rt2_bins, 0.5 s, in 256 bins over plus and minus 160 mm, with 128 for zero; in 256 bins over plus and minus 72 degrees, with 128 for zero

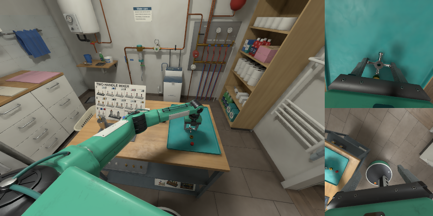R 420 -422 1141, 0 0 -100, -57 -82 0, 110. L 689 11 845, 0 0 -100, 27 -96 0, 71. Base. Camera 135 27 1484, 71 26 -65, 35 -94 0

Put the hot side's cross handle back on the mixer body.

0 128 128 128 128 128 128 0 127 129 170 128 128 128 103 128 128 128
